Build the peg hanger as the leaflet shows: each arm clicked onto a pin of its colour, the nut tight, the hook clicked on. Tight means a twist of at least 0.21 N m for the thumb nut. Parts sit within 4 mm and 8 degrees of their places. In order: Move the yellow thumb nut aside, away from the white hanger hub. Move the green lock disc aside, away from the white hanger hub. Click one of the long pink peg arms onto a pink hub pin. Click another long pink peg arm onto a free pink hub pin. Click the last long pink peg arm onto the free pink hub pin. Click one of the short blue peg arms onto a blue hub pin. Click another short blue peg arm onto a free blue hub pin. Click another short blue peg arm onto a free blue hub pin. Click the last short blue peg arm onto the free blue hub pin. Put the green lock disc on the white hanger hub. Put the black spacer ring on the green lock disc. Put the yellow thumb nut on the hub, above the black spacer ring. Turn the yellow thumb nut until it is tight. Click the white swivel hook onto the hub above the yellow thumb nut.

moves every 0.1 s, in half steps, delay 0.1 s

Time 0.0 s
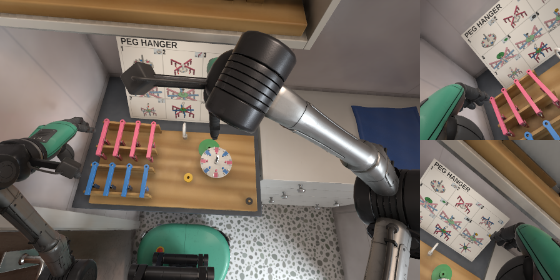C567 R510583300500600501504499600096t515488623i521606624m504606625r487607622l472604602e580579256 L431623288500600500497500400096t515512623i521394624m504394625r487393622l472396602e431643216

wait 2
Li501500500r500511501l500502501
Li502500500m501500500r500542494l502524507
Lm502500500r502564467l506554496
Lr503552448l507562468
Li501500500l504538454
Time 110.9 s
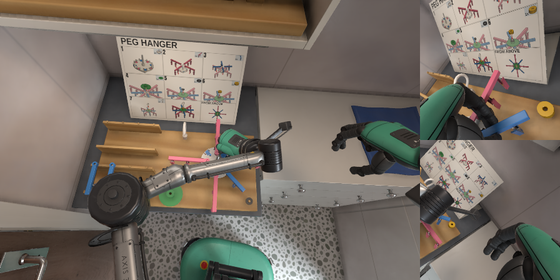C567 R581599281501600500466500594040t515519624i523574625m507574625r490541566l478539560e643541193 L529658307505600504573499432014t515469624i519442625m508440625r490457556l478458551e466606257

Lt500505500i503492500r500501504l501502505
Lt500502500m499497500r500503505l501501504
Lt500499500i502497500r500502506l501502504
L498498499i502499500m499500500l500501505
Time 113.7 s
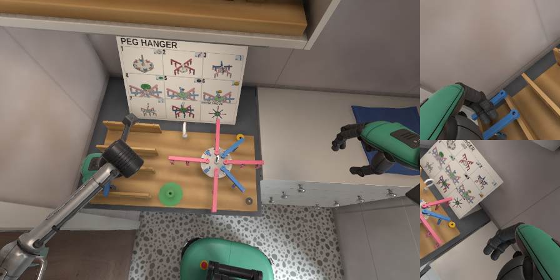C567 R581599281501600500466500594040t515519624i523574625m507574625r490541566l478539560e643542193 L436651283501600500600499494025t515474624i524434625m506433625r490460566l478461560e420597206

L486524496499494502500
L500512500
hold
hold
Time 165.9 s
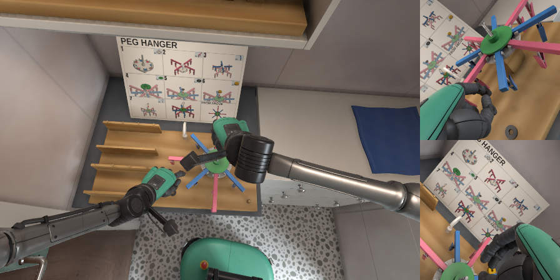C567 R516625297500600500483500598010t515534624i524559625m507559625r490540566l479539559e599566239 L481665275500600499452499413000t533422595i529390622m505460564r490463559l478463554e436545223

hold
L502500501i499500500
Lt500510511i497500500m500500501
Lt496535527i492502501m500499504r500499501l501499501
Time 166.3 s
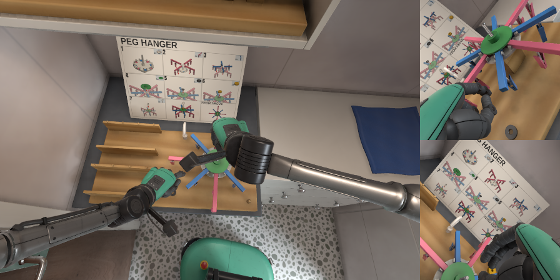C567 R516625297500600500483500598010t515534624i524559625m507559625r490540566l479539559e599566239 L481665275500600500452500412000t533423597i528390622m505460564r490463559l478463554e436545223

Lt490563531i491503502m501498507r500500502
Lt486576518i491504502m501499507r500499505l501499504
Lt486558504i493503501m501499505r500499504
Lt491534496m500498504
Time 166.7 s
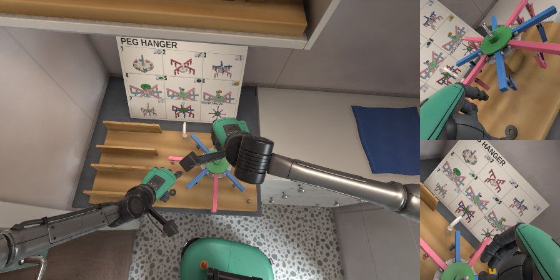C567 R516625296500600500483500598010t515534624i524559625m507559625r490540566l479539559e599566239 L481665275500600500452500412058t520499626i517394624m506458572r490462563l479462558e436545223

Lr500499501
Lr500499501l500499501
Lr500499501
Lr500499501
L500496500t499497501i500509502r500499502
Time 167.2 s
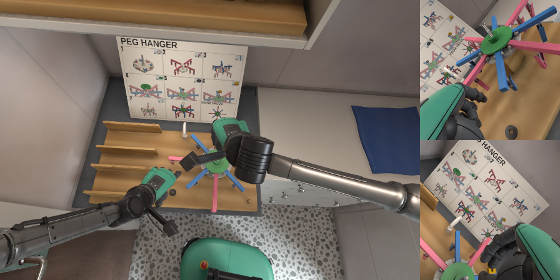C567 R516625297500600500483500598010t515534624i524559625m507559625r490540566l479539559e599566239 L481665275500600500452500412072t516512623i515394624m506456574r490460565l478461559e436545223

L499486502t499491501i500515502
L498476504t500489501i500516497
L498464506t500489501i500512493e517464490
L497456507t500491497i500511485e521458487
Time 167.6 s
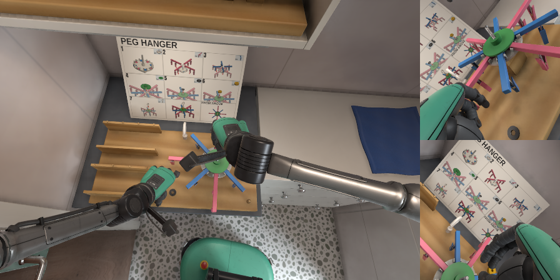C567 R516625297500600500483500598010t515534624i524559625m507559625r490540566l479539559e599566239 L480661275500600500452500412054t515502624i515411624m506456574r490460566l479461559e438541222

L497454507t500489491i501511485e519458482
L497456507t500488485i501510490e516464483
L497466507t501490485i501503496
L498476506t501489490i500504500
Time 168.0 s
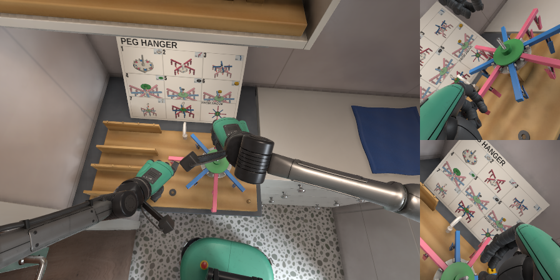C567 R516625297500600500483500598010t515534624i524559625m507559625r490540566l479539559e599566239 L480652277500600500452500413032t516488614i516425608m506456574r490460566l479461559e441533218

Lt499499500i500503499
Lt499503502i500501500
Lt500499499i500501500
Lt501498496
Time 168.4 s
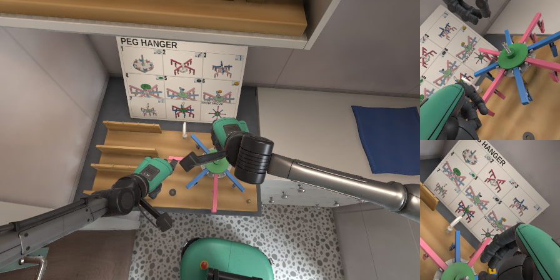C567 R516625297500600500483500598010t515534624i524559625m507559625r490540566l479539559e599566239 L479650277500600500451500413028t515485610i517427607m506456574r490460566l479461559e442532217

Lt501497497
Lt501497499
Lt500497499i500503499m500500499r500500499
L504498500500502500500t500497500i500501500m500501500r499500500
